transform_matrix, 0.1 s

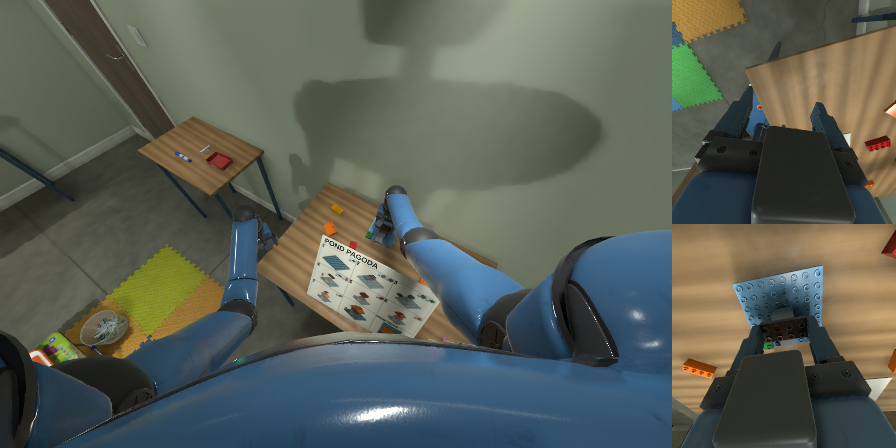R 598 -308 819, 0 0 -100, -59 -81 0, 63. L 535 221 878, 0 0 -100, 41 -91 0, 84. Base. Camera 93 -7 1704, 52 -8 -85, -14 -99 0
right matrix: 0.810 -0.587 0.004 0.598 -0.587 -0.810 -0.001 -0.308 0.004 -0.002 -1.000 0.819; gripper: 0.063
left matrix: 0.914 0.405 -0.002 0.535 0.405 -0.914 -0.003 0.221 -0.003 0.002 -1.000 0.878; gripper: 0.084
base: 0.000 0.000 0.000

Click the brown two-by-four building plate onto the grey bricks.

right matrix: 0.810 -0.587 0.001 0.597 -0.587 -0.810 0.001 -0.307 0.000 -0.001 -1.000 0.807; gripper: 0.050
left matrix: 0.914 0.405 -0.006 0.538 0.405 -0.914 -0.001 0.219 -0.006 -0.002 -1.000 0.877
